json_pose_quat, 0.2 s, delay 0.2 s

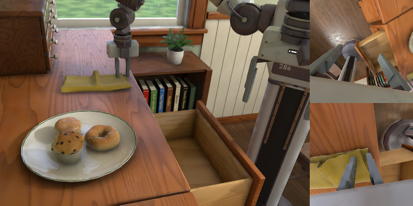R 247 -594 908, 0 0 -100, -71 70 0, 27. L 513 -47 1108, 0 0 -100, 0 -100 0, 104. Camera 1045 -46 1369, -77 -39 -51, -48 87 6
{"right": {"position": [0.247, -0.594, 0.908], "rotation": [0.001, -0.385, 0.923, 0.002], "gripper": 0.027}, "left": {"position": [0.513, -0.047, 1.108], "rotation": [0.001, -1.000, 0.000, 0.000], "gripper": 0.104}}

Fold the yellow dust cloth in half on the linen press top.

{"right": {"position": [0.248, -0.594, 0.903], "gripper": 0.001}, "left": {"rotation": [0.000, -1.000, 0.000, 0.000]}}
